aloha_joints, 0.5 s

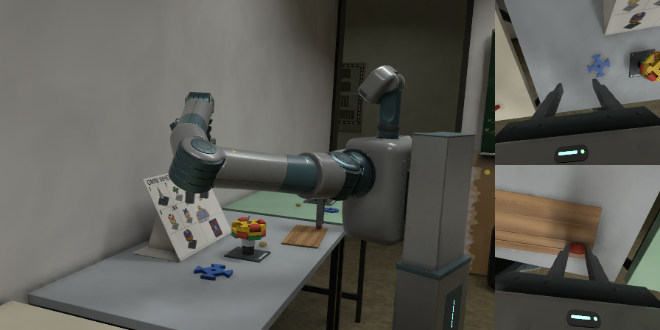R joints 97 63 -108 118 -92 78 -151, 511 -354 40, 0 0 -100, 44 -90 0, 39. L joints 115 80 -87 124 -70 110 -112, 400 443 263, 0 0 -100, 34 -94 0, 75. Torso joints 655. Base. Camera -627 1360 540, 67 -73 -13, -73 -68 4
[2.016, 1.397, -1.522, 2.172, -1.218, 1.917, -1.950, 0.58, 1.696, 1.097, -1.876, 2.062, -1.611, 1.370, -2.642, 0.30, 0.655, 0.000, 0.000, 0.000]

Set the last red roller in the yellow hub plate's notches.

[2.014, 1.398, -1.523, 2.172, -1.219, 1.916, -1.951, 0.58, 1.766, 0.960, -1.832, 2.112, -1.527, 1.425, -2.572, 0.23, 0.655, 0.000, 0.000, 0.000]
